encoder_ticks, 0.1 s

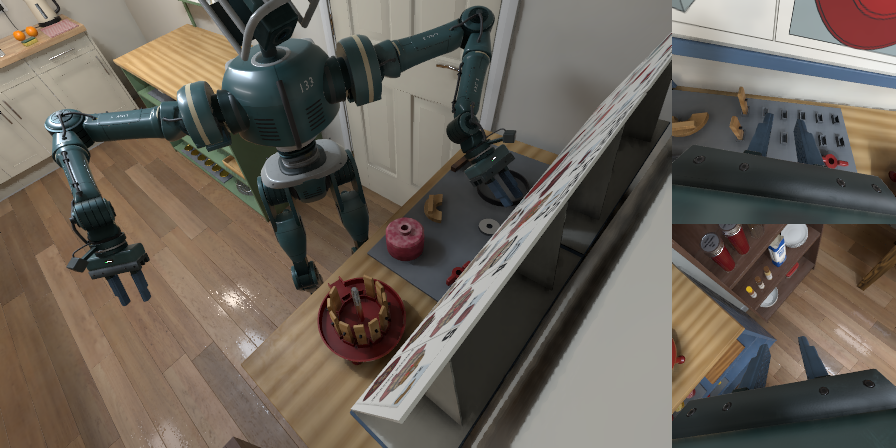R joints 41 105 -48 120 81 -53 33, 407 -469 1059, 49 -6 -87, -13 -99 0, 40. L joints 24 97 -46 128 23 -52 89, 443 456 1023, 73 30 -61, 39 -92 0, 30. Torso joints 460. Base. Camera 924 -14 1701, -64 5 -76, 26 95 -16
2520,3237,1500,3409,2969,1440,2420,40,2316,3152,1527,3504,2313,1452,3064,30,460,0,0,2048

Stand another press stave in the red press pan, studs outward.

2520,3236,1501,3409,2969,1439,2420,40,2303,3203,1478,3456,2279,1517,3131,30,460,0,0,2048
